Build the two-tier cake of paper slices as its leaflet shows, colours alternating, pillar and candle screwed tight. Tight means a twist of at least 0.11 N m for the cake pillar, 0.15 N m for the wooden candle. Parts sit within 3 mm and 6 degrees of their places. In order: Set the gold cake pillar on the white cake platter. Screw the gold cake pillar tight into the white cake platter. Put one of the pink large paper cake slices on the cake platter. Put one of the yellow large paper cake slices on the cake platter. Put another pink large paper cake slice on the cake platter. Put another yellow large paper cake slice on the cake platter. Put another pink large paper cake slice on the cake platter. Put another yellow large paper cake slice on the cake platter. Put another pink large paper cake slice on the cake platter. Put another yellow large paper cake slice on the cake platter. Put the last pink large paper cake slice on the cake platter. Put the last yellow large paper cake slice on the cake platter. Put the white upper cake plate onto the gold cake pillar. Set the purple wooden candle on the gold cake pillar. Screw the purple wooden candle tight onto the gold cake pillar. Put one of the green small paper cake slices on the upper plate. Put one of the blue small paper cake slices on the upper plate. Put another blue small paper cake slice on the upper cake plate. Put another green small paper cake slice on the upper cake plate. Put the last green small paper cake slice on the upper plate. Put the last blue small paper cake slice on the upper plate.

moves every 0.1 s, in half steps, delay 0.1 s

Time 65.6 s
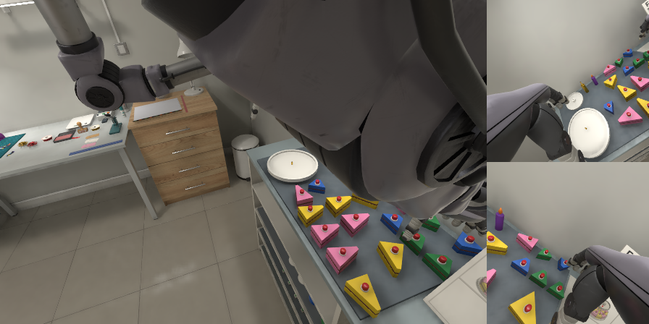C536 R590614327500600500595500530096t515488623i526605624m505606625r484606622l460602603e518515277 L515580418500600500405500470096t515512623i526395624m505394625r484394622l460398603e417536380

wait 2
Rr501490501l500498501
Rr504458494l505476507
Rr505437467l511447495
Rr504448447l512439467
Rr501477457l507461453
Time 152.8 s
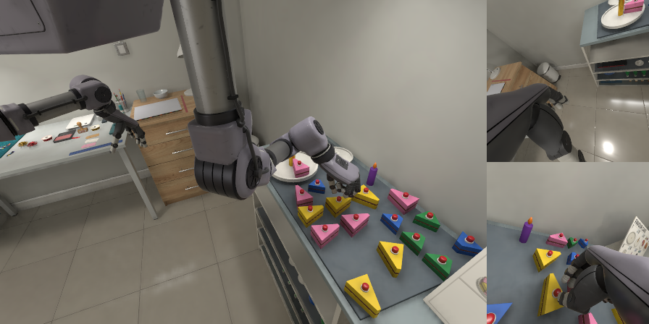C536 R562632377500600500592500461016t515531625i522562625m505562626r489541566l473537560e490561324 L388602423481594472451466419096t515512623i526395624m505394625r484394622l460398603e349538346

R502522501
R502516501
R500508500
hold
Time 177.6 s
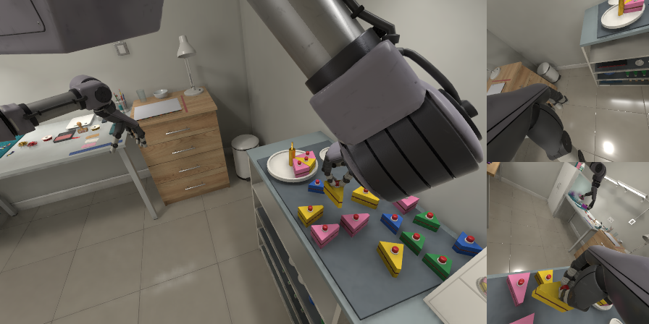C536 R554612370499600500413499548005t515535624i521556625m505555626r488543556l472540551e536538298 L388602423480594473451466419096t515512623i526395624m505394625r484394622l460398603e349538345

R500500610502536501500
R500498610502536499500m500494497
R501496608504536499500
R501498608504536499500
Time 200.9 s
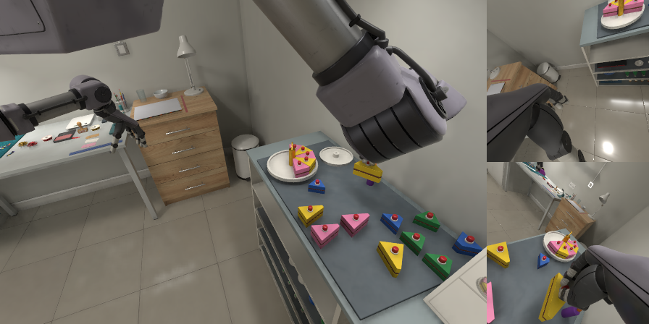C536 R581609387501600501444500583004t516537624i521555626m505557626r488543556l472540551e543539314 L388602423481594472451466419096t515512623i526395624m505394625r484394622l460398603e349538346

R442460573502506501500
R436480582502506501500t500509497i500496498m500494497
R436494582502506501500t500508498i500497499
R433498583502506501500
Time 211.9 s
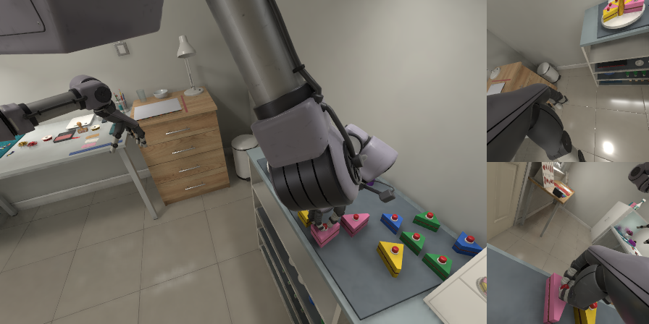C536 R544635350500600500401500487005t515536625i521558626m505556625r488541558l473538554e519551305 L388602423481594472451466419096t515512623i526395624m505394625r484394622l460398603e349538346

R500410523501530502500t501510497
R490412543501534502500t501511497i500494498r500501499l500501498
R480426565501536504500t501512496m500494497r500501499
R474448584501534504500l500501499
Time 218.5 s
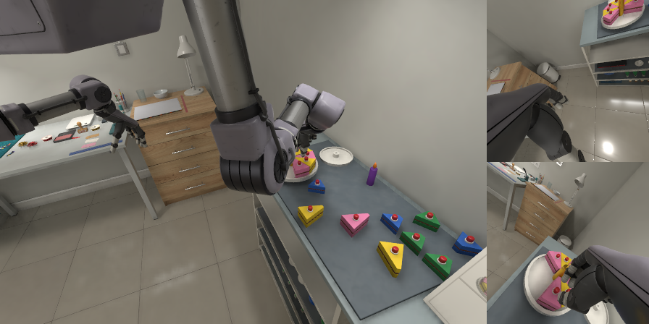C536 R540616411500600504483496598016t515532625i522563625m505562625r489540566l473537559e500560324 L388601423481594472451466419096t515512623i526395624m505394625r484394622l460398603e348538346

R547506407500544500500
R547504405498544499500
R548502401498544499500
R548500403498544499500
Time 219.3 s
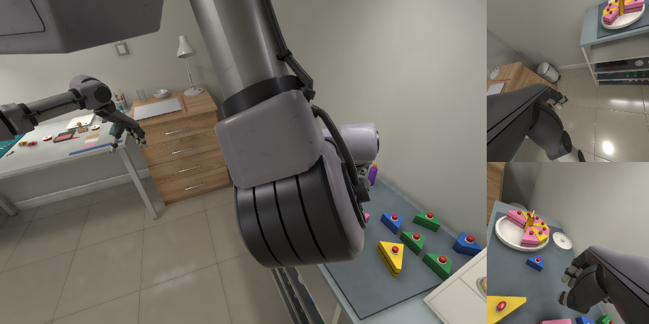C536 R561617369501600502549498587016t515532625i522563625m505562625r489540566l473537559e510542283 L388602423481594472451466419096t515512623i526395624m505394625r484394622l460398603e348538346

R544500408498546499500
R543504406498546499500
R543508406498546499500
R544512408500546500500
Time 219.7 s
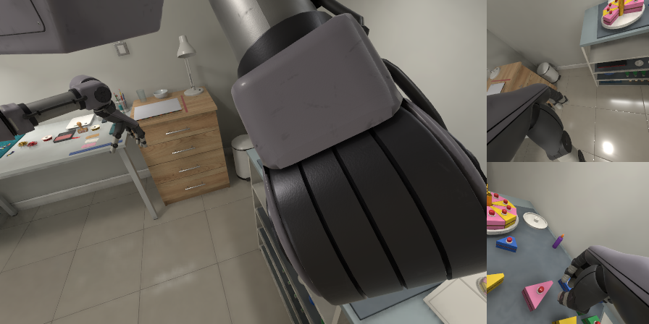C536 R571617349501600501575499566016t515532625i522563625m505562625r489540566l473537559e516530272 L388602423481594472451466419096t515512623i526395624m505394625r484394622l460398603e348538346

R540524418500542500500
R530540438500538500500
R519548462500532500500
R512544480498524499500
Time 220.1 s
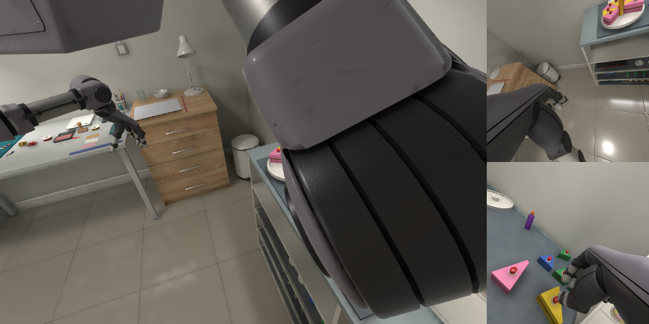C536 R579623333500600501592500540016t515532625i522563625m505562625r489540566l473537559e518526269 L388602423481594472451466419096t515512623i526395624m505394625r484394622l460398603e349538346

R508530492498514499500
R502520499500508500500
R500514500500504500500
R501510498500504500500
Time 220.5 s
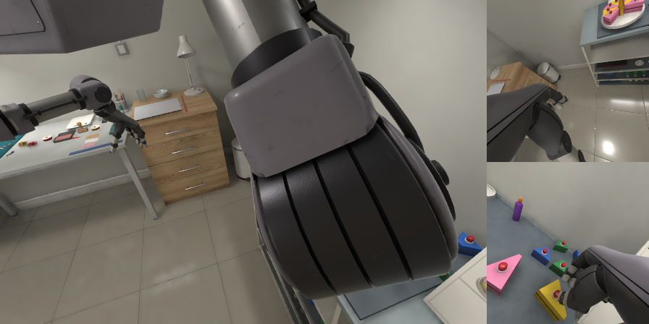C536 R580630332500600500595500531016t515532625i522563625m505562625r489540566l473537559e514533274 L388602423480594472451466419096t515512623i526395624m505394625r484394622l460398603e349538345

R501506498
hold
hold
hold
R500514500
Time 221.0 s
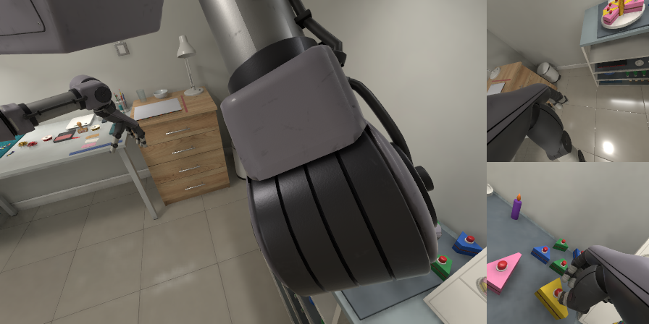C536 R580631331500600500595500530016t515532625i522563625m505562625r489540566l473537559e513534275 L388602423480594472451466419096t515512623i526395624m505394625r484394622l460398603e349538346

R500528500
R499528502
R502522501
R502516499
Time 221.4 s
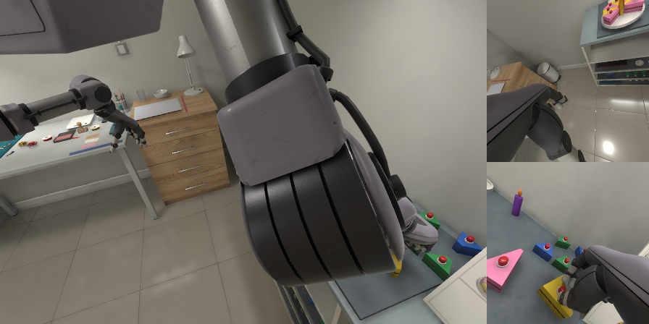C536 R580635331500600500595500530016t515532625i522563625m505562625r489540566l473537559e512537278 L388602423480594472451466419096t515512623i526395624m505394625r484394622l460398603e349538346

R500510500
hold
hold
hold
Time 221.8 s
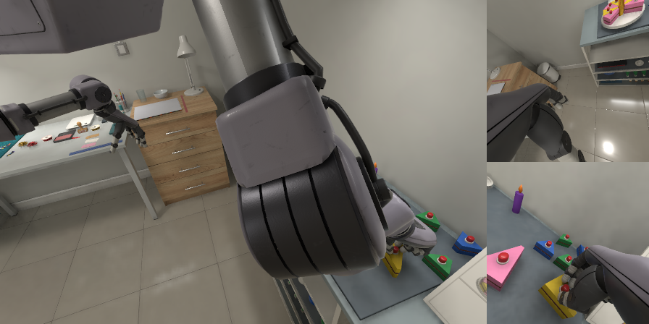C536 R580638331500600500595500530016t515532625i522563625m505562625r489540566l473537559e511539280 L388602423481594472451466419096t515512623i526395624m505394625r484394622l460398603e349538346

Rt500504500i500497500m500497500
Rt500505500i500496500m500495500
Rt500505500i500496500
Rt500505500i500496500m500495500
Rt500500499i500496500m500498500
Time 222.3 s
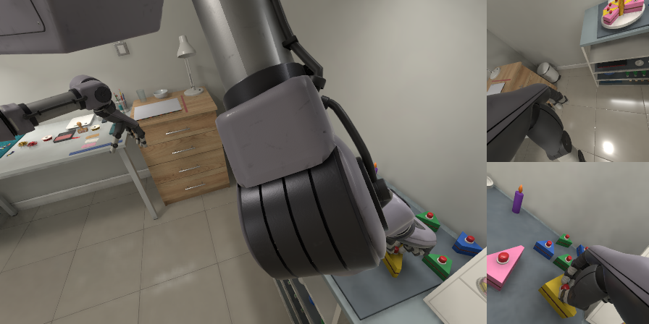C536 R580638331500600500595500530008t515535625i522559625m505558625r489540566l473537559e511539280 L388602423481594472451466419096t515512623i526395624m505394625r484394622l460398603e349538346

Ri500495500m500500499
Rt500506498i500499499m500498499
Rt501512497i500498498m500496498r500500497l500501498
Rt501510498i500500499m500497499l500500497
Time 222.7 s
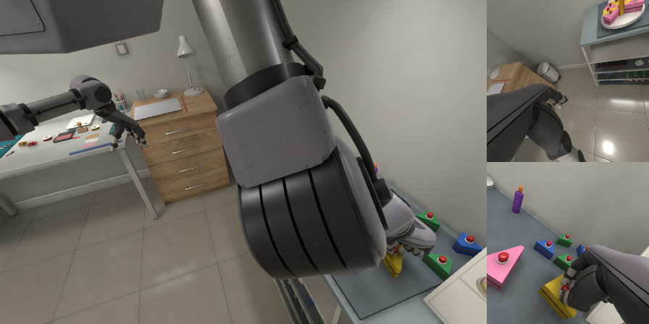C536 R580638331500600500595500530007t515535624i521557625m505557625r489540566l473537559e511539280 L388602423480594472451466419096t515512623i526395624m505394625r484394622l460398603e349538346

Rt501509497i500498499m500496498r500500497
Rt501509498i500497499m500495498r500500497l500500498
R500492500i500496499l500500498
R500478500r500500497l500500498
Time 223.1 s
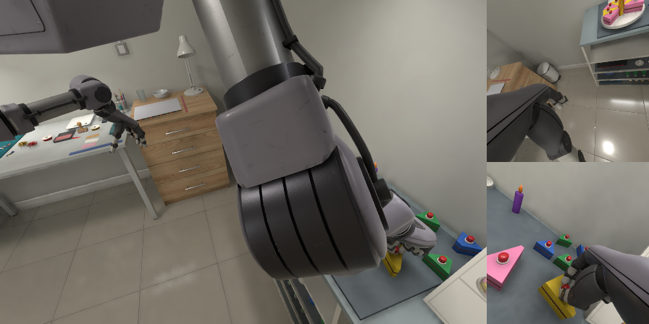C536 R580637331500600500595500530006t515537624i521558625m505558625r489540562l473538556e511539279 L388602423480594472451466419096t515512623i526395624m505394625r484394622l460398603e349538346

R502460499r500500497l500500498
R504444501l500501498
R502440501r500501498l500501498
R502446501
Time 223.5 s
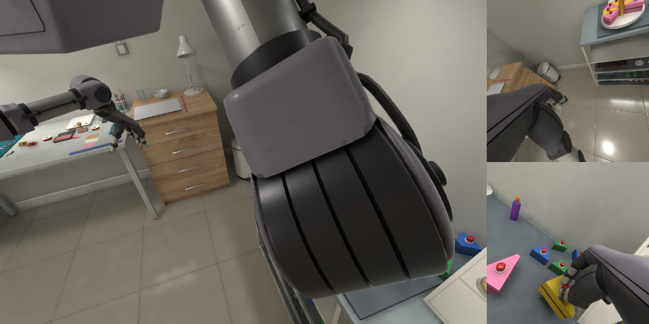C536 R580628331500600500595500530005t515537625i521558625m505558625r489540559l473538553e514533274 L388602423481594472451466419096t515512623i526395624m505394625r484394622l460398603e349538346

R499458502
R499472502m500494498r500501499l500501499
R498484499
R500490500
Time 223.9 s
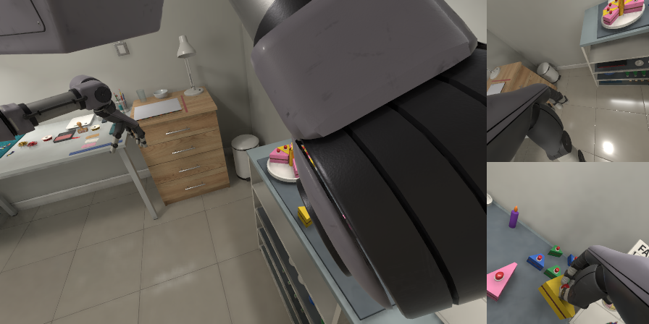C536 R580620331500600500595500530005t515537625i521558625m505557625r488542557l473539552e520524269 L388602423481594472451466419096t515512623i526395624m505394625r484394622l460398603e349538346

hold
hold
hold
B502502500
B508508500
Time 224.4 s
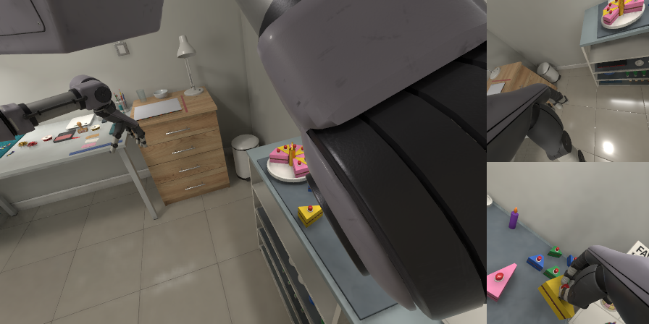C536 R580619331500600500595500530005t515537625i521558625m505557626r488542557l472539552e521522268 L388602423480594472451466419096t515512623i526395624m505394625r484394622l460398603e349538346

B518518501
B527527501
B534534501
B538538501
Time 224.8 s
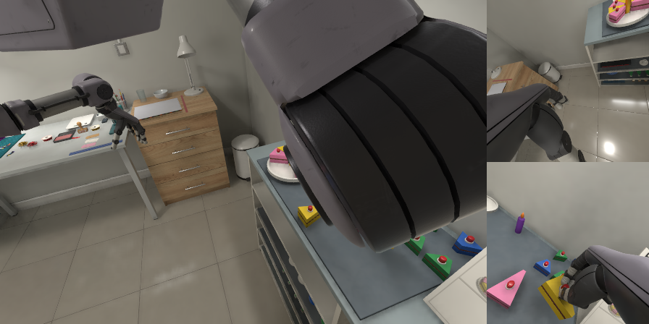C536 R578619341500600500595500530005t515537625i521558625m505557626r488542557l472539552e518522278 L385602432481594472452466419096t515512623i526395624m505394625r484394622l460398603e346538355

B542542501
B543544501
B543544502
B540540502
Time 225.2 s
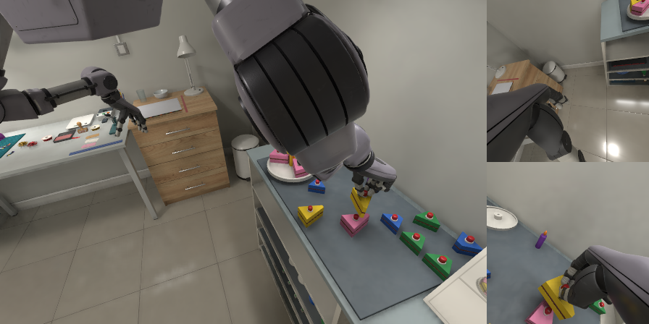C536 R570619366500600500595500530005t515537625i521558625m505557626r488542557l472539552e511522303 L377602457481594472452466419096t515512623i526395624m505394625r484394622l460398603e338538379

B536535501
B530529500
Rt500508498m500494497r500501499l500501500 B521521501
B512513501
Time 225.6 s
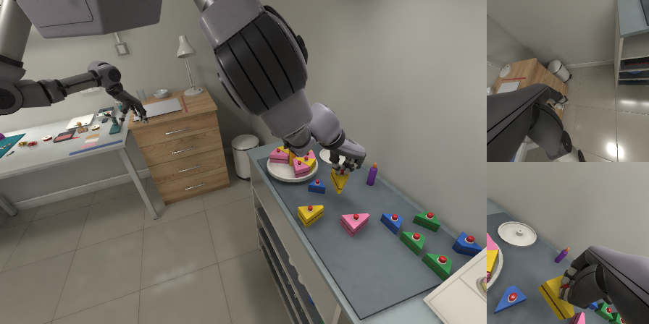C536 R563619389500600500595500531005t516537625i521558625m505557626r488542557l472539552e505522324 L370601478481594472452466419096t515512623i526395624m505394625r484394622l460398603e332538400

hold
hold
hold
hold
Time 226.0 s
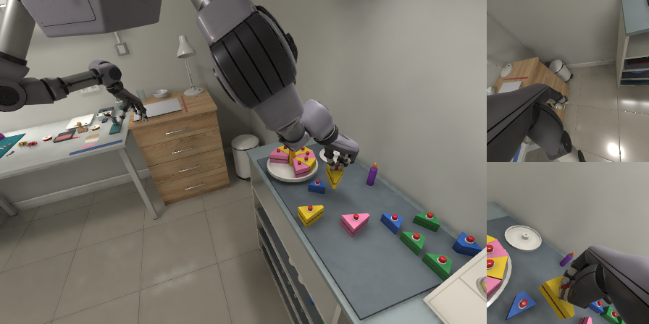C536 R562619392500600500595500531005t515537625i521558625m505557625r488543556l472540552e503523329 L369602482481594472452466419096t515512623i526395624m505394625r484394622l460398603e330538404

hold
hold
R497482503
R490464507
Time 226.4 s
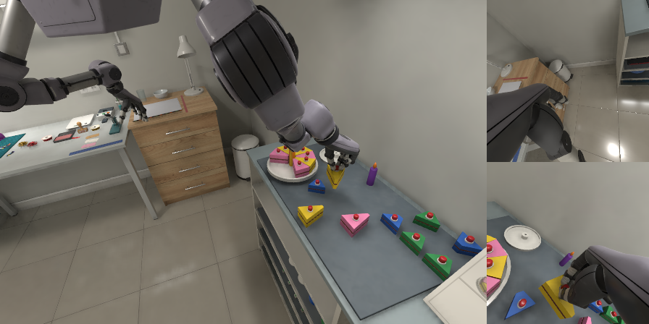C536 R562619392500600500595500531005t515537625i521558625m505557625r488543556l472540552e503522329 L369602482481594472452466419096t515512623i526395624m505394625r484394622l460398603e330538404

R473464524
R455472542
R447486550
R450498546500494500500
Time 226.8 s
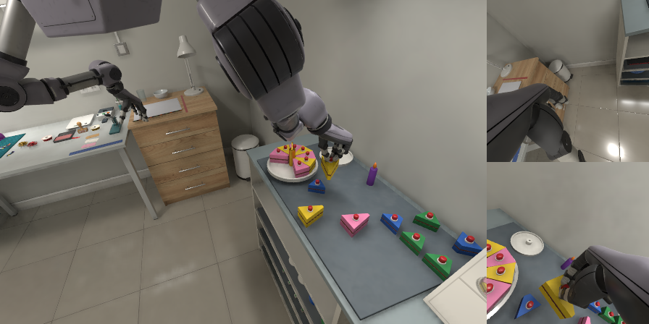C536 R556612397500600500595500531005t515537625i521558625m505557625r488543556l472540552e504520327 L369602482481594472452466419096t515512623i526395624m505394625r484394622l460398603e330538404

R455502542500478500500t500509497m500494497l500500499
R463500535500462500500i500497499
R461498535501448498500t500510496
R454500539502438499500t500511496i500496499m500493496
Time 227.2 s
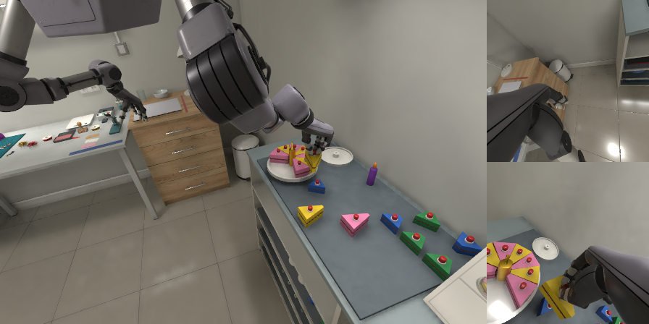C536 R546611407501600500589499545005t515537625i521558625m505557625r488543556l472540551e494527328 L369601482481594472452466419096t515512623i526395624m505394625r484394622l460398603e330538404

R451500540502434499500
R455498542502436499500
R455498542502436499500
R455500542502434501500
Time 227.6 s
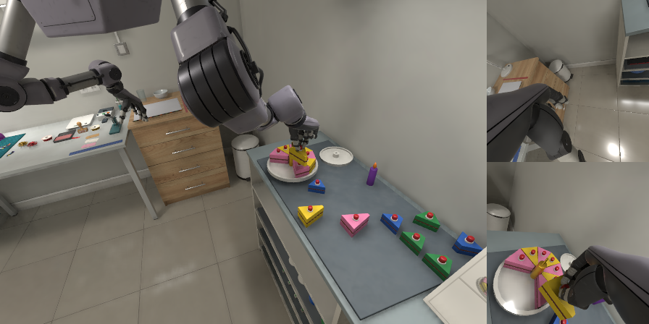C536 R536611415502600502558497581005t515537624i521558625m505557625r488543556l472540551e491528328 L369602482481594472452466419096t515512623i526395624m505394625r484394622l460398603e330538404

R453500543502434501500
R455498543502436501500
R452500545502434501500
R455506543502434501500
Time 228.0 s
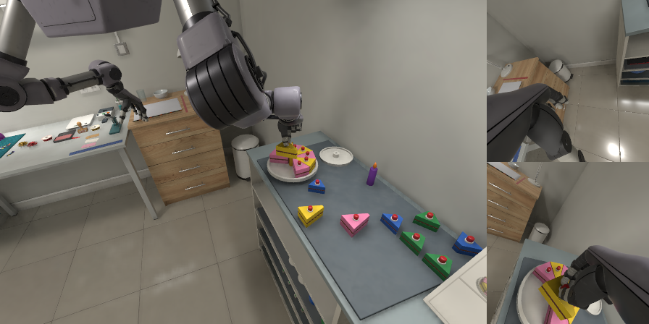C536 R526611425502600504514496599005t515537624i521558625m505557625r488543556l472540551e493531331 L369602482481594472452466419096t515512623i526395624m505394625r484394622l460398603e330538404

R461518535501438502500
R470528527501442502500
R484530514501454502500
R492528506499466502500
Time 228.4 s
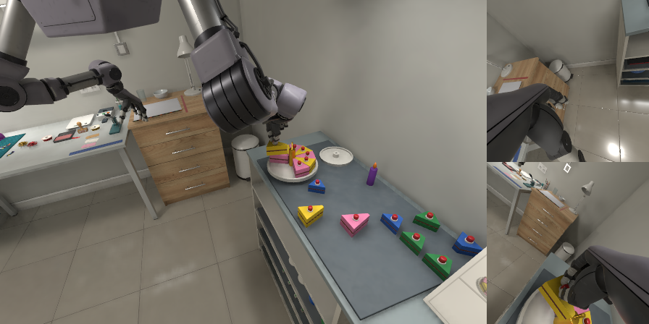C536 R518615433501600506467495594005t515537624i521558625m505557625r488543556l472540551e496538340 L369602482481594472452466419096t515512623i526395624m505394625r484394622l460398603e330538404

R498520501499476502500
R500514500501486502500
R502510499499494502500
R501508498
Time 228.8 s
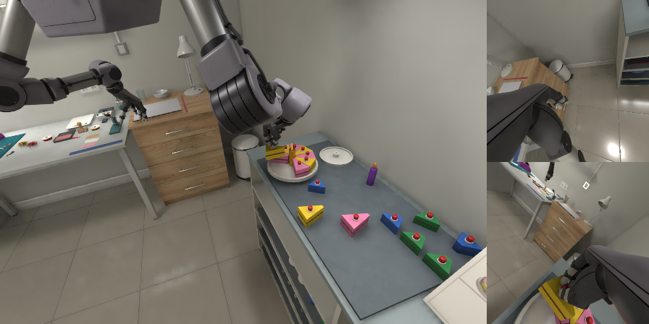C536 R517620434499600507450494586005t515537624i521558625m505557625r488543556l472540551e498541345 L369601482481594472452466419096t515512623i526395624m505394625r484394622l460398603e330538404

hold
hold
hold
R500500500
R500504500500498500500
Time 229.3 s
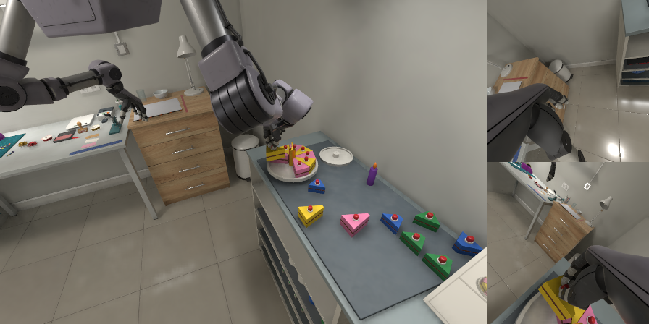C536 R517621433499600506449494586005t515537624i521558625m505557625r488543556l472540551e498542346 L369602482481594472452466419096t515512623i526395624m505394625r484394622l460398603e330538404

R504514499498490499500
R509524498498484499500
R511530499498488499500
R513532499
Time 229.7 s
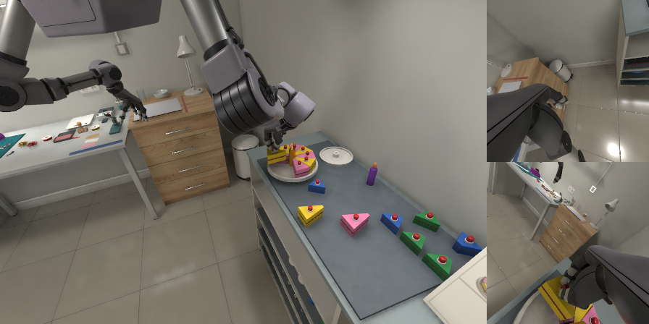C536 R518625433498600505443495582005t515537624i521558625m505557625r488543556l472540551e498544348 L369602482481594472452466419096t515512623i526395624m505394625r484394622l460398603e330538404

R510526501500500500500
R510518503
R505514504
R503514505
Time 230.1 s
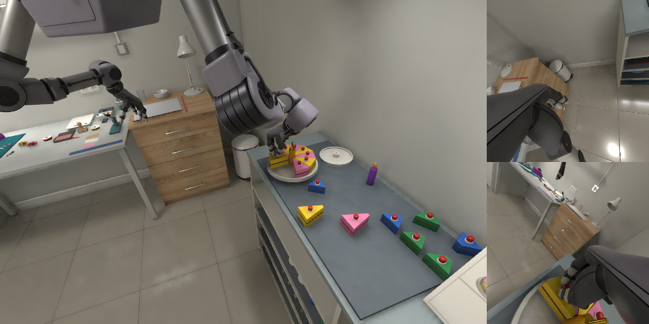C536 R520630433498600505442495581005t515537624i521558625m505557625r488543556l472540551e498546353 L369602482481594472452466419096t515512623i526395624m505394625r484394622l460398603e330538404

R499512504
R499508502
hold
hold
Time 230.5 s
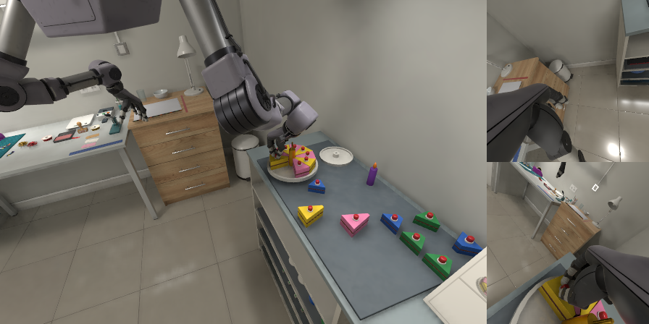C536 R520632434498600505442495581005t515537624i521558625m505557625r488543556l472540551e497548355 L369602482481594472452466419096t515512623i526395624m505394625r484394622l460398603e330538404

hold
Rt499507498m500494497
Rt500503499i500499499m500498499
Rt500499500i500501500m500501500
hold
R500502500t500499500i500501500m500501500
Rt500499500i500501500m500501500
Rt500497500i500503500m500503500
R500500500t500496500i500505500m500505500
